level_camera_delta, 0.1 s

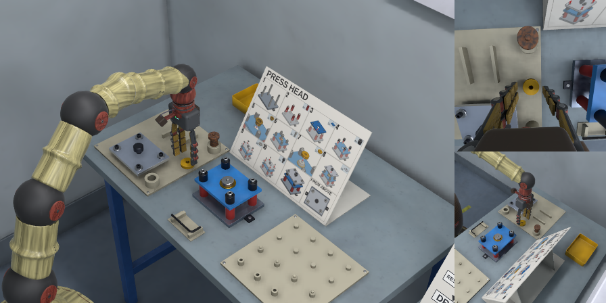R -141 1425 1649, 0 100 -1, 64 0 -77, 59. Base. Camera 1470, -1 65 76, 100 1 0

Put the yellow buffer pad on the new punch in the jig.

R500503500500500500500 B500500500
